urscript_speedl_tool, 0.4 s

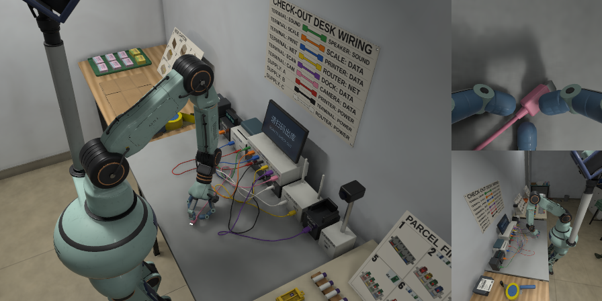R -115 1106 940, -21 87 -45, -97 -25 -3, 24, tips 0 -20 132, 18 10 133, -17 10 133. Base. Camera 1112, 0 63 77, 100 0 0

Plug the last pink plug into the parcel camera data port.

speedl(in_tool([-0.002, -0.001, 0.003, 0.00, 0.00, 0.00]), a=5)
rq_move(232)
set_thumb([0.000, 0.014, -0.001])
set_index([-0.014, -0.009, 0.000])
set_middle([0.012, -0.007, -0.001])
set_base([0.000, 0.000, 0.000])
